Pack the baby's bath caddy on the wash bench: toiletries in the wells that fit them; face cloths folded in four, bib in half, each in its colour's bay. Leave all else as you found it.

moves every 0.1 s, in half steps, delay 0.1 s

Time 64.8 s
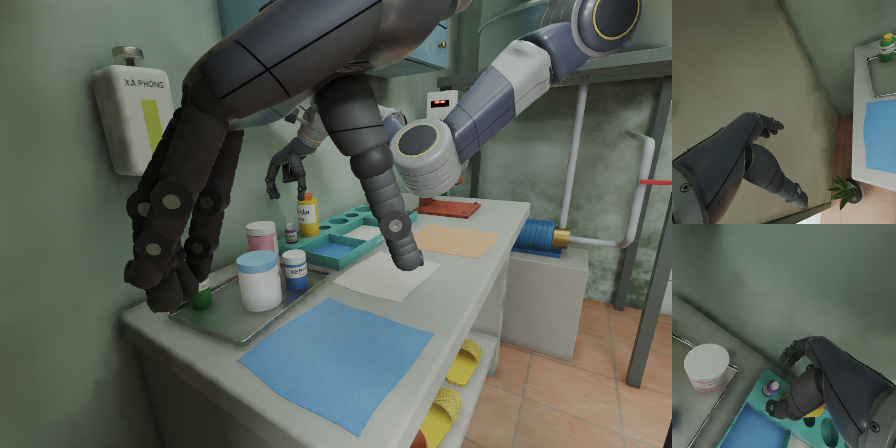C517 R467538436496600492413501550062t515508625i524585625m506585625r490540566l478539559e536515371 L495518289500600500600500506096t515512623i521394624m504394625r487393622l472396602e555500228

R451504407510494495500
R453504405508494497500
R450506405505494497500
R446514413506490500500e501488472
R443526429506484505500
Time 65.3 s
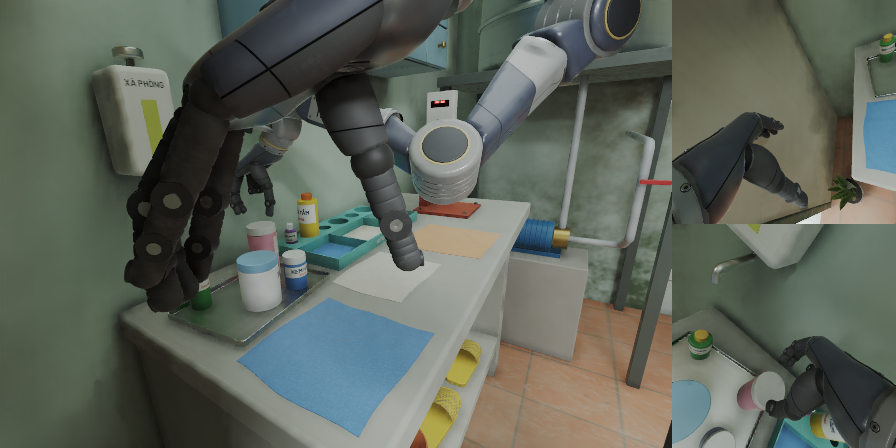C517 R454540412500600499411501545062t515508625i524585625m506585625r490540566l478539559e539515362 L496518289500600500600500506096t515512623i521394624m504394625r487393622l472396602e555500228

R445534444504478511500
R451534459504472514500
R459530474504470514500
R469524484502476513500
R481514491502484510500
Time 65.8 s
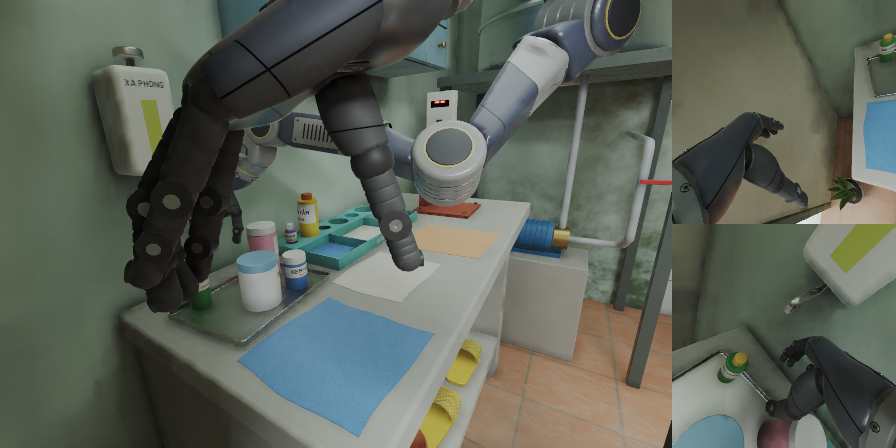C517 R440549399491600502403490523062t515508625i524585625m506585625r490540566l478539559e540515362 L495518289500600500600500506096t515512623i521394624m504394625r487393622l472396602e555500228

R491504498
R500500500500498503500
R503498503
hold
R501506496t500502500i500499500m500499500
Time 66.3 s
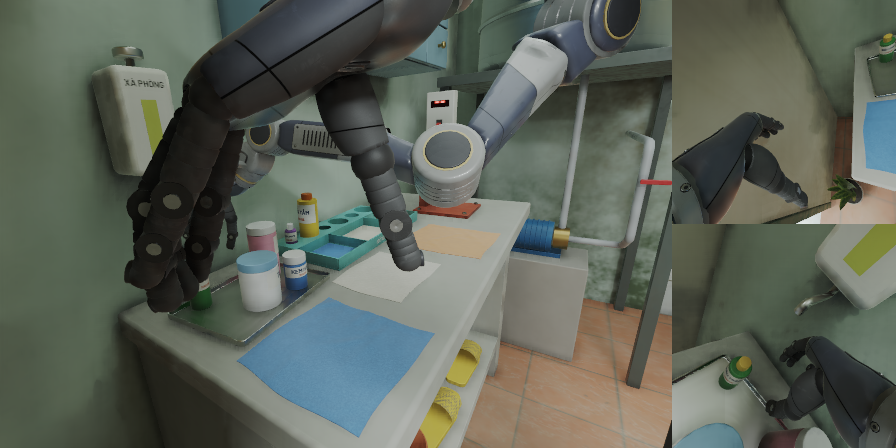C517 R438550398487599502402487518062t515508625i524585625m506585625r490540566l478539559e540516363 L496518289500600500600500506096t515512623i521394624m504394625r487393622l472396602e555500228

R497518479t500513499i499494500m500494499r500500498l500500499
R493528465t500502500i500499500m500499500r500500499l501500500
R495530461t500514499i500492500m500492499r500500498l501500499
R496526462t499496500i500501500m500501500r500500501l500500501
R495518466i500501500
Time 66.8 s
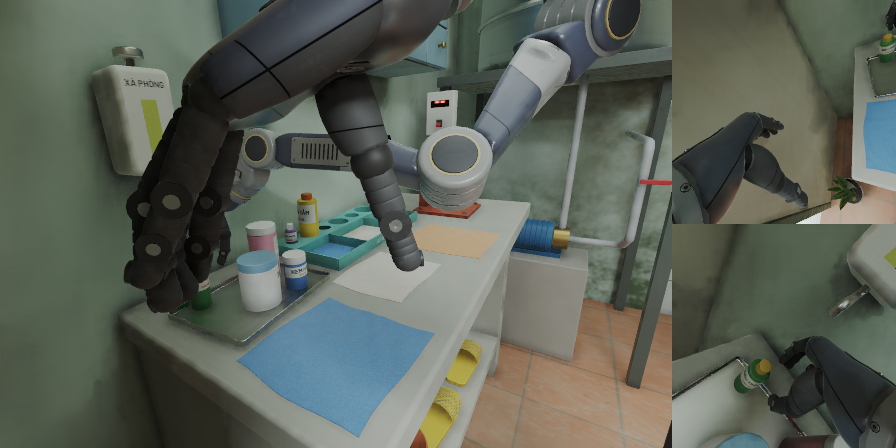C517 R436557390487599502402487518045t515519624i523579626m506579625r490540565l479539559e542518361 L495518289500600500600500506096t515512623i521394624m504394625r487393622l472396602e555500228

R497512470t500493500
R497510473
R496510480
hold
hold
